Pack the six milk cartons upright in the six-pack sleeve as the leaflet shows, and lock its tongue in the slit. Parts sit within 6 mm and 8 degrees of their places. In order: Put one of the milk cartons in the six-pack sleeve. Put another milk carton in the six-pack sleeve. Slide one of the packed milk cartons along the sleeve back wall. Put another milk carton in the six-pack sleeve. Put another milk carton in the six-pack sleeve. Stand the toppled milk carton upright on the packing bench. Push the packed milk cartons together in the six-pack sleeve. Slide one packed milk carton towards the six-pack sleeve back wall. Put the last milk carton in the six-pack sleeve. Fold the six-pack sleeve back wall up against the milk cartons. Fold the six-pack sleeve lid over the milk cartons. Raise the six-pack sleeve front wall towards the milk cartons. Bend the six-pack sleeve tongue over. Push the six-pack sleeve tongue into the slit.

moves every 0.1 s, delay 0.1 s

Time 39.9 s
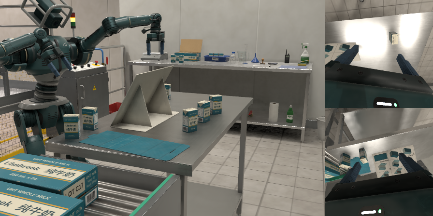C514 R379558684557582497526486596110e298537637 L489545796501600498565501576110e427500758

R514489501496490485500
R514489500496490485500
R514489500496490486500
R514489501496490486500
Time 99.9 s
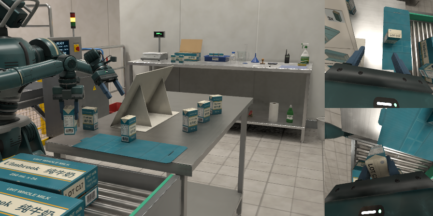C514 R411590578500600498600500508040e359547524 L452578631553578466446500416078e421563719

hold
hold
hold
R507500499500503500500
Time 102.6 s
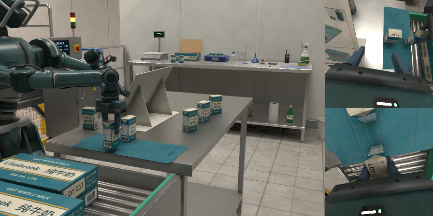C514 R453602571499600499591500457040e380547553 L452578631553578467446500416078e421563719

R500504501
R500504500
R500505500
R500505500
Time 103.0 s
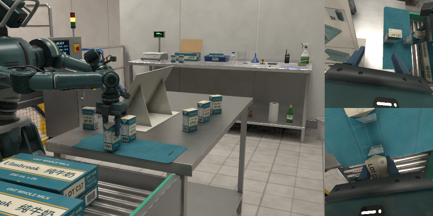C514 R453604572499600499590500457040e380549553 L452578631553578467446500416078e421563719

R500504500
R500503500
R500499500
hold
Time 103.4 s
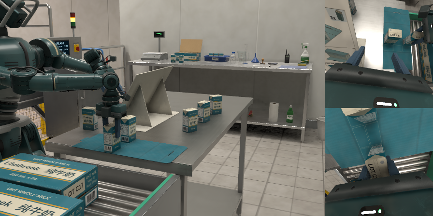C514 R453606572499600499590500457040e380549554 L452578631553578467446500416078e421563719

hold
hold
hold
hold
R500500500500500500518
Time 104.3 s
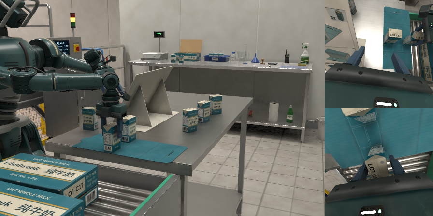C514 R453606572499600499590500457058e380549554 L452578631553578467446500416078e421563719

hold
R499494500
R499487500
R500479500
R500473500
R500467501
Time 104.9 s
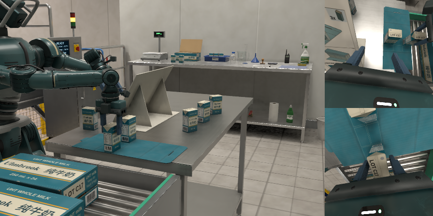C514 R453599572499600498591500457058e380545553 L452578631553578467446500416078e421563719

R498465501500499500504
R492470503500495501500
R485479506500490501500
R479489508500486500500
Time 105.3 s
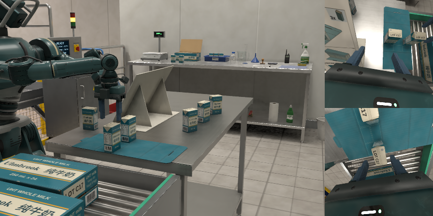C514 R451586573499600498593501462062e379540549 L452578631553578467446500416078e421563719

R475495510500483500500
R473499510500482500500
R473500511500482500500
R473500510500482501505
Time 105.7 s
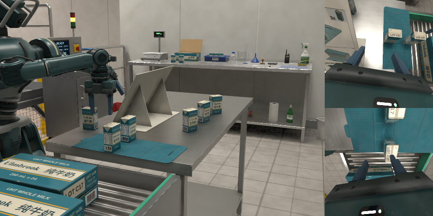C514 R440584576500600498599499486062e374541540 L452578631553578466446500416078e421563719

R473500510500482501504
R474500510500482501500
R474499511501482501500
R473499511501482500500
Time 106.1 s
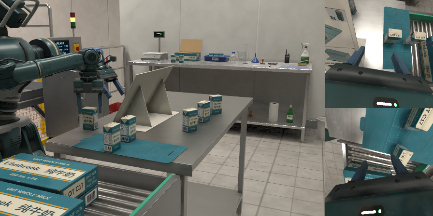C514 R430584580500600497600500509066e370542536 L452578631553578466446500416078e421563719

R473500511500482500503
R473500511500482500500
R474499511500483501500
R476499510500484501500e494497493
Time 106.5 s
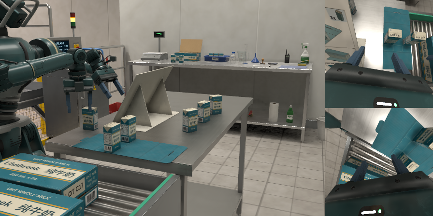C514 R418584585501600498594499535069e366543531 L452578631553578467446500416078e421563719

R478500508500485501500 Le500500500
R481499507500487500500
R485499506500490500503
R488501504500493501500
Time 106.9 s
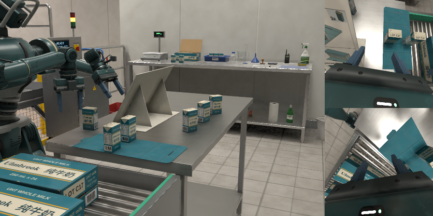C514 R409583588502600498584500555069e364541528 L452578631553578466446500416078e421562719

R492500503500495501500
R496499502500497500500
hold
R500500500
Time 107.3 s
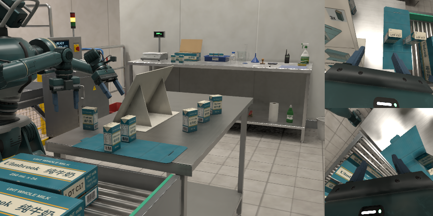C514 R405583589501600498579500562072e363541528 L452578631553578467446500416078e421563719

hold
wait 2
B500500503
B499500513
B499501527
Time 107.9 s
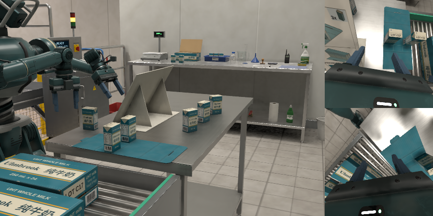C514 R405583590501600498578500563072e365541528 L452578633553578467448500415078e420563720

B498501541
B497501553
B497502563
B497502570
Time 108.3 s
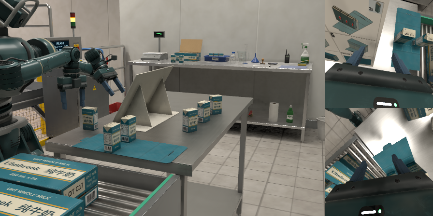C514 R411583604502600498568500574072e380541537 L451578653558578476461500408078e407563735

B496502574
B496502576
B496502574
B497501570
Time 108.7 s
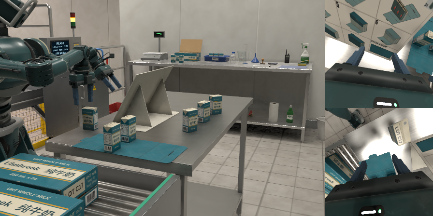C514 R415583627502600499550500587072e400541554 L444578683562578489482500402078e383563753

B497501563
B497501554
B498501542
B499501529
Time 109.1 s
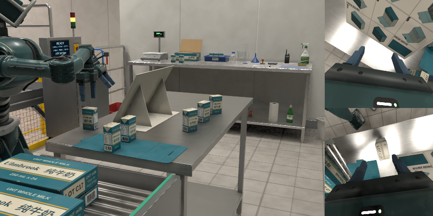C514 R416583642502600499536500593072e410541566 L435578702563578498497500400078e366563761

B499501514
hold
hold
hold
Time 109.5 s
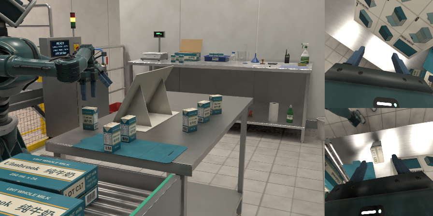C514 R415583646502600499533500594072e414541572 L432578706563578500501500400078e359563764

hold
R500500500
hold
hold
R500508499500500500503
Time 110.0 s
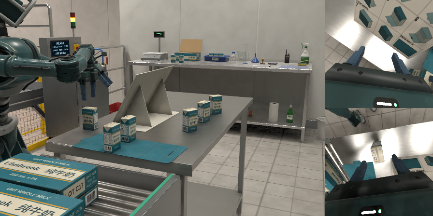C514 R415583646502600499533500594072e414541572 L432578706563578500501500400078e359563764

R500517499500501500496
R501526498500501500496
R501531498500501500500
R501534498500502501496
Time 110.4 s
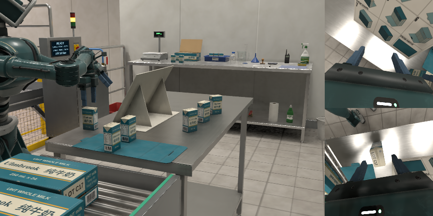C514 R415591645502600499534500594071e413545571 L432578706563578500501500400078e359563764

R500532498
R500528498501501500496
R500521499501501500496
R500512499500501500496
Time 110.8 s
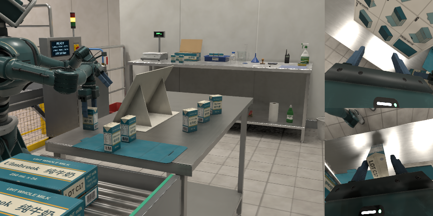C514 R415605644501600499536500593063e412552569 L432578706563578500501500400078e359563764

R500503500500500500495
hold
hold
R500500500500500500496
